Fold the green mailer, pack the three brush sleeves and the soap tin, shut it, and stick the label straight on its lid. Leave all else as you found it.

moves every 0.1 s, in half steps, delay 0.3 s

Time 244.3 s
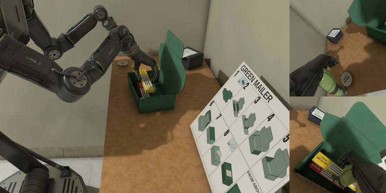C531 R503629506500600500597500525030t515525624i521571625m504570625r487569621l472567609e447597431 L473629583500600500403500474081t515502624i521405626m504405625r488405621l472405607e388621563

R499514498
R499502496t501520494i500489498
hold
hold
Rt501515496i500491498m501495499r500498500
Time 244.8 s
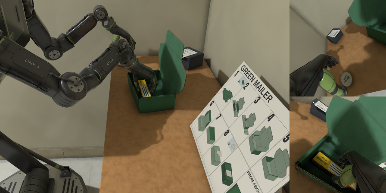C531 R502641506500600500597500525030t515525624i521571625m504570625r487569621l472567609e445600430 L473629583500600500403500474081t515502624i521405626m504405625r488405621l472405607e388620563

Rt500505499i500497500m500498500r500499500
Rt500499500i500501500m500501500r500501500l500501500
Rt500497500i500503500m500503500r500503500l500504500
Rt500496500i500505500m500505500r500505500l500506500
Rt500492500i500507500m500507500r500507500l500511500
Rt500494500i500504500m500504500
Ri500501500
hold
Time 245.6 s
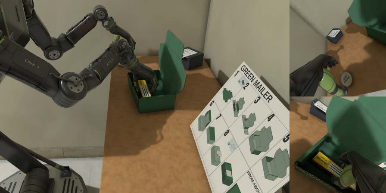C531 R502641506500600500597500525039t515521624i521575625m504574625r487573622l472572609e445600430 L473629583500600500403500474081t515502624i521405626m504405625r488405621l472405607e388621563

hold
R497466500
R497434497500498500500
R499414486503490497500
R502416470506478498500
R504444448509460495500
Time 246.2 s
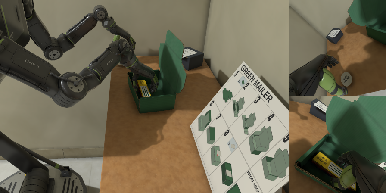C531 R502639506500600500597500525046t515516624i521577625m504577625r487578622l472579609e445600430 L473629583500600500403500474081t515502624i521405626m504405625r488405621l472405607e388621563

R506476428514444491500e499498385
R506494418515436490500
R506494418516436492500
R507494420516436492500
R508494421516438492500 L497502500
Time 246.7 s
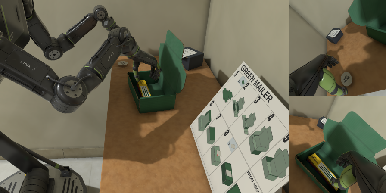C531 R503623499503600505588495547046t515516624i521577625m504577625r487578622l472579609e448596413 L473629583500600500403500474081t515502624i521405626m504405625r488405621l472405607e388621563

R510494420516438492500 L497524500
R510494420518436490500 L497548497
R510492420518436490500 L497560497
R509494423516438492500 L497558497
R509494436514446491500 L499550498
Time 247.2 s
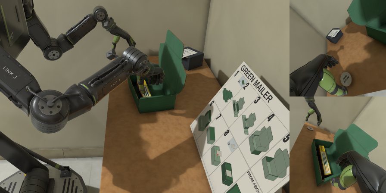C531 R505621475503597523540478589046t515516624i521577625m504577625r487578622l472579609e444592389 L473632583500600500403500474081t515502624i521405626m504405625r488405621l472405607e387621562

R505496452511458494500 L497542500
R501498473506476498500 L497524500
R498498491
hold
Lm501500500
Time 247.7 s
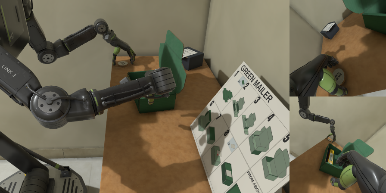C531 R508619457496593536489463592046t515516624i521577625m504577625r487578622l472579609e447588391 L473647583500600500403500474081t515502624i521405626m504405625r488405621l472405607e381624558

Lm501500500
hold
hold
R497500500
hold
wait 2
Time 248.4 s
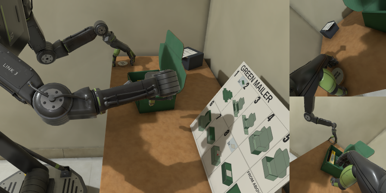C531 R508619456495593537486463592046t515516624i521577625m504577625r487578622l472579609e448588392 L473648583500600500403500474081t515502624i521405626m504405625r488405621l472405607e381624558

Lt500488500i500511500m500512500r500512500l500512502
hold
Lt500489500i500510500m500512500r500512500l500511501
Lt500490500i500511500m500512500r500510500l500505500
Lt500498500i500501500m500501500r500504500l500502500
Lt501489499i500506499m500503500r500503500l500503500
Lt501480496i500509498m500505499r500502500l500503500
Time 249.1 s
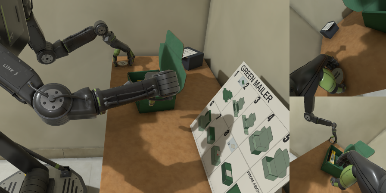C531 R508620456494593537486463592046t515516624i521577625m504577625r487578622l472579609e448588392 L473648582500600500403500474060t515491624i521416626m504416625r488417621l472417609e381624558

Lt501477496i500512498m500507499r500504500l500504500
Lt501480496i500511499m500511499r500505500l500505500
Lt500480496m500512498r500503500
Li499510499m500513498r500503499l500503500
Lr500503499l500502500
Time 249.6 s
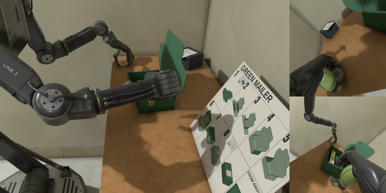C531 R507620456494593537486463592046t515516624i521577625m504577625r487578622l472579609e448588392 L473648582500600500403500474044t516481624i521425625m504419625r488423622l472423609e381624558

Lt499481496i499507498m501511498
L497484500t499485497i500505499m501508499r501501500
L497456500t498487498i500504499
L500424497t498488498
L504406492500504500500t498489498i499503499
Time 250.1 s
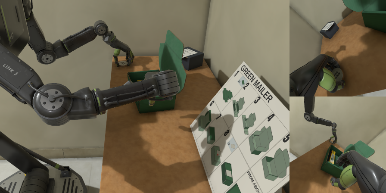C531 R508620456494593537486463592046t515516624i521577625m504577625r487578622l472579609e448588392 L473647582500600500403500474043t516482624i521426625m504421625r487425621l473427609e381624558

L513414471500520500500t499489498i499503500r500501500
L528438439500540500500
L538464417500554500500t500487498
L542482406500562500500
L543492403497564500500t500489498e552486488
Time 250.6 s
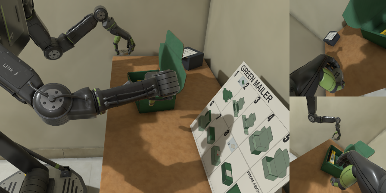C531 R507620457494593537486463592046t515516624i521577625m504577625r487578622l472579609e448588392 L475628578500600500401500484044t515483624i521426625m504421626r488424622l473427609e388620563

L543494403497564500500
L543494403499564498500t500490499i500502500
L543496403499562498500
L547498402499562498500
L552496399500560500500m500507498
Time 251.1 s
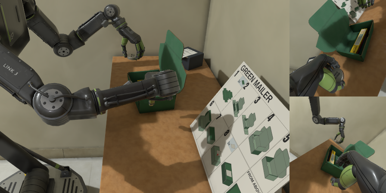C531 R508620456494593537486463592046t515516624i521577625m504577625r487578622l472579609e448588392 L487624553499600500409499542044t515483624i521426625m504421626r488424622l473427609e401616562

L554496399500558500500t499491499m500506499
L554498402499552498500t499493499i500501500
L550498413499546498500e568442470
L542498428499538498500t499494499i500500499e559440480
R497496503 L527498454499524498500e540456480
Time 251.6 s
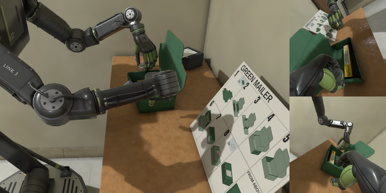C531 R508620456494593537486463592046t515516624i521577625m504577625r487578622l472579609e448588391 L501624526499600501446499584044t515483624i521426626m504421626r488424622l473427609e421606555

L510498481e517480486
Lt500489498i500502500m500507498
Lt500483498i500506500m501508498
Lt500481497i500507499m501509498r500502500
Lt500482497i499507499m501510498l500501500
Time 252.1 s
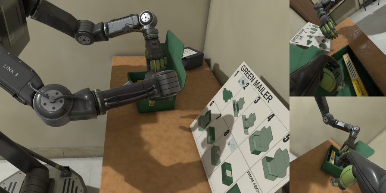C531 R508620456494593537486463592046t515516624i521577625m504577625r487578622l472579609e448588391 L509624512499600500468499595045t515483624i521426625m504421626r488424622l473427609e434594548

Lt500487497i499504499m500509498
L498500504t499493498i499500500m500508498r501502499l500502500
Lt499495499i500499500
Lt499496500i500498501m500507499
L498496501t499496500r500501500
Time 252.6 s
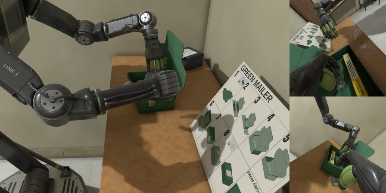C531 R508620456494593537486463592046t515516624i521577625m504577625r487578622l472579609e448588391 L509624512500600500468500595040t516481624i521429625m504421626r487423622l473428609e434595549

Lm500505499r500499500
L498500501t499495500
L500526500t500496500r500500501
L503556500m500504500
L501576502
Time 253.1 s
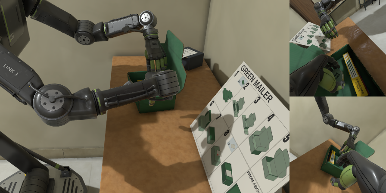C531 R508620457494593537486463592046t515516624i521577625m504577625r487578622l472579609e448588391 L509625512500600500467500595043t515483625i521427626m504423626r488424621l473429609e434594549

L501578502t500497500i500499500r500501499
L500566500
L497546500
L497524500m500503499
Lm500499499l500493500
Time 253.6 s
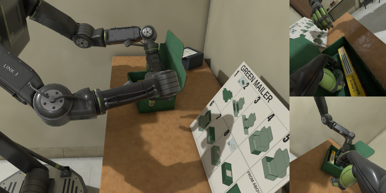C531 R508620457494593537486463592046t515516624i521577625m504577625r487578622l472579609e448588391 L510642513499600500468500595044t515484625i521427626m504423626r488424622l473429609e432597546

Lt499497500i500501500m500502500l500502500
Lt499499499i500499500m500499500l500495500
Lr500499500
Lt500502500i500497500m500496500r500497500l500493500
Lt500507500i500492500m500493500r500494501l500494500
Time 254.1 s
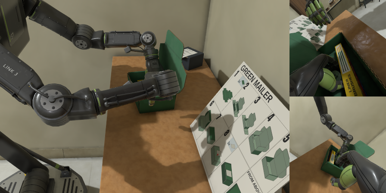C531 R508620456494593537486463592046t515516624i521577625m504577625r487578622l472579609e448588391 L511647512500600500467500595040t516481625i521426626m504426625r488424621l473427609e432598545

Lt500510500i500489500m500490500r500491500l500490500
Lt500509500i500490500m500492500
Lt500505500i500493500m500494500
Li500498500m500496500l500498500
L496498501500502500500
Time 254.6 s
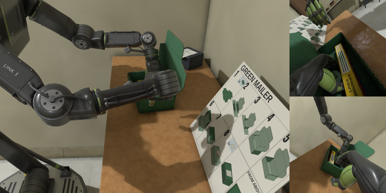C531 R508620457494593537486463592046t515516624i521577625m504577625r487578622l472579609e448588391 L511647512500600500468500595056t515488624i521418626m504418625r488417622l472415609e432598545

Lm500497500
L498498501m500498500
Lm500499500
Li500501500
hold
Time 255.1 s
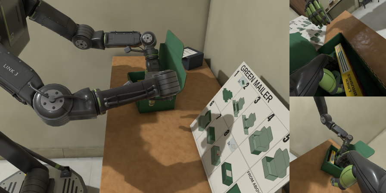C531 R508620457494593537486463592046t515516624i521577625m504577625r487578622l472579609e448588391 L510647512500600500468500595063t515492625i521414626m504413625r488414621l472411609e432598545

L497494500m500501501
L496470501
L493440501m500502500
L490414500500498500500
R495498504 L488404504498496501500
R490502523 L480416532494480508500
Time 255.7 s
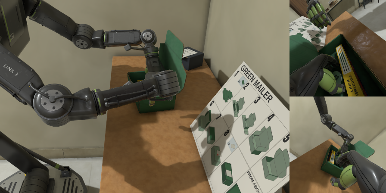C531 R508620456494593537486463592046t515516624i521577625m504577625r487578622l472579609e448588391 L510643512500600500468500595063t515492625i521415626m504413626r488414621l472411609e432598545

R484510549 L469440566487460516500
R478516572 L461464588482448520500
R475522580 L459478598479444522500
R480532560 L457486599479442522500
R487542534 L457488597481442521500
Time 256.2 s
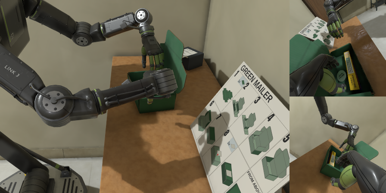C531 R506622463494593537486463592046t515516624i521577625m504577625r487578622l472579609e447590393 L505622521493600493449503586062t515492625i521415626m504414625r488414621l472411609e429598553

R493548513 L463488582482448520500
R495544504 L471490565485460517500
R497526500 L483494537493478511500
L493498511
L497498500
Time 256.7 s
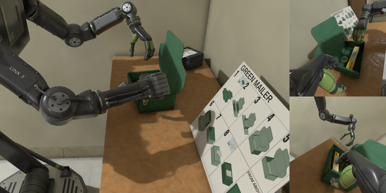C531 R502632475494593537486463592046t515516624i521577625m504577625r487578622l472579609e446595400 L494619546485594469413502549062t515492625i521415626m504414625r488414621l472411609e415604567

hold
L499498498500500500500
hold
R497496497
hold
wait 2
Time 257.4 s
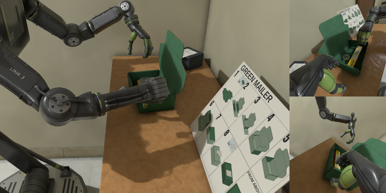C531 R502635475494593537486463592046t515516624i521577625m504577625r487578622l472579609e446596401 L493618549484593466410500543062t515492625i521415626m504414625r488414621l472411609e412605569

Rt500506500i500495500m500495500r501495500l500494500
hold
Ri500495500m500495500r500495500l501494500
Rt500504500i500495500m500495500r500495500l501495500
Rt500504500i500495500m500495500r500495500l500495500
Ri500495500m500495500r500495500l500495500
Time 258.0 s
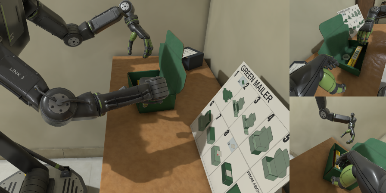C531 R502634475494593537486463592037t515521624i521573625m504573625r488573622l472574609e446596401 L493618549484593466410500543062t515492625i521415626m504414625r488414621l472411609e412605569

Rt500504500i500494500m500495500r500495500l500495500
Rt500504500i500494500m500495500r500495500l500495500
Rt500504500i500494500m500495500r500495500l500495500
Rt500504500i500494500m500495500r500495500l500495500
Rt500504500i500494500m500495500r500495500l500495500
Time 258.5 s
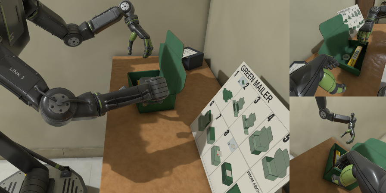C531 R502634475494593537486463592025t515526624i521565626m504566625r488566622l472566609e446596401 L493618549484593466410500543062t515492625i521415626m504414625r488414621l472411609e412605569

Rt500504500i500494500m500495500r500495500l500495500
Rt500505500i500494500m500495500r500500499l500495500
Rt500505500i500494500m500495500r500501499l500495500
Rt500501500i500497500m500499500r500499499l500494500
Rt500508497i500495497m500498498r500499500
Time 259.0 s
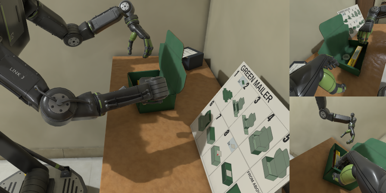C531 R502634475494593537486463592011t515531624i521556626m504558625r487560622l472559609e446596401 L493618549484593466410500543062t515492625i521415626m504414625r488414621l472411609e412605569

Rt501515494i499491495m500496497
R499498498t502521492i499489495m500494497r500498499
Rt502519493
hold
hold
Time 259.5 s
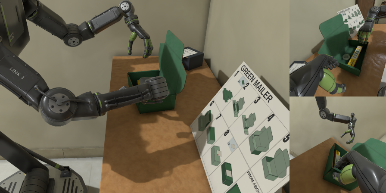C531 R502634475495593537486463592007t515533624i521554625m504557625r487561621l472552609e446596401 L493618549484593466410500543062t515492625i521415626m504414625r488414621l472411609e412605569

R488498489500504500500
R477498478500506500500
R468498470501510502500
R464498468501510502500e469510446
R461498465501510502500e466506445
R460498463501510502500
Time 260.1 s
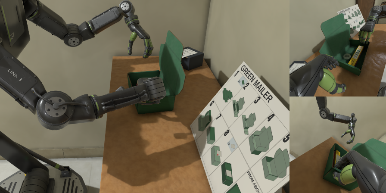C531 R500634473496593537488463592006t515534624i521554626m503557625r487560621l472552609e443598397 L493619549484593466410500543062t515492625i521415626m504414625r488414621l472411609e412605569

R461498465501510502500
R464498468500510503500
R467498472498510501500
R474498477500508500500
R484498487
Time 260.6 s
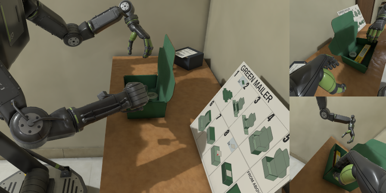C531 R490634464500593538497462593006t515534624i521554626m503557625r487560621l472552609e433600382 L493618549484593466410500543062t515492625i521415626m504414625r488414621l472411609e412605569

R493498495
hold
hold
L517496499488488504500t500495500i500505500m500505500r500505500l500505500
L540496498475478507500
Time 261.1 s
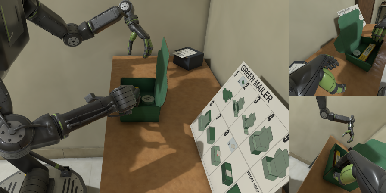C531 R485634459502593537502463593006t515535624i521554626m503557625r487560621l472552609e426600375 L493618549484593466410500543062t515492625i521415626m504414625r488414621l472411609e412605569

L559494496463470512500l500504500
L567494494456462515500t500495500i500502500
L572496493454460517500t500501500
L573496492456460515500t499500500
L577496484460462514500t500501500
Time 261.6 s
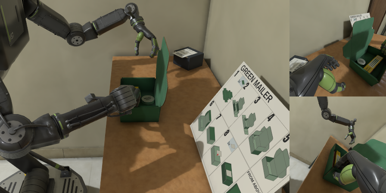C531 R485634459501593537502463593006t515534624i521554626m503557625r487560621l472552609e426600375 L503617547485582444404500526053t515487625i521419626m504419625r488419621l473417609e417603566

L578498475466468512500
L567500461479480506500
Rt502517494i499488495l501499500 L550500447
L523500440
L500498443500498497500
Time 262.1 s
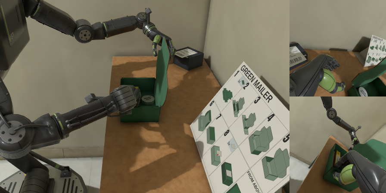C531 R485634459501593537502463593006t515534624i521554626m503557625r487560621l472552609e426600375 L525616541498554416401490496052t515487625i521420626m504419625r488419621l473417609e429596558

L477494462501498492500
L462490482501500486500
L458490493500500482500e454552504
L459492494500500482500e453544512
L461496493500500484500e458536508
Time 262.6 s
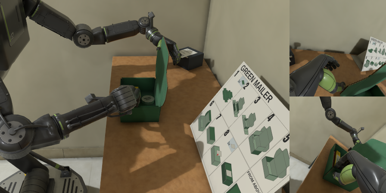C531 R485634459502593537502463593006t515534624i521554626m503556625r487560621l472552609e426600375 L527616528502553415400494493052t515487625i521420626m504419625r488419621l473417609e430599550

L463498489500502490500
L467500485
L474500480t500502500e476518502
Rt505518494i499491496m501494497l500501500 L480500475498500504500e485510507
L487500474498500510500e495502507
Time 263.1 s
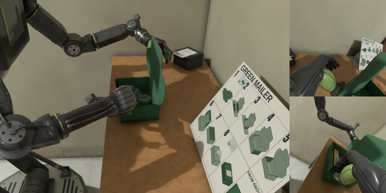C531 R485634459501593537502463593006t514534624i521553625m503557625r487562621l473551609e426600375 L517615526509553416400507494051t515486625i521420626m504419625r488419621l473417609e418610551

L494498471499500511500e504498499
L499496470500500510500
Rt507519494i500493497r501494498 L503496469499500508500
L506496469499500508500e513490497
L509498470501500507500t501502499e513486507
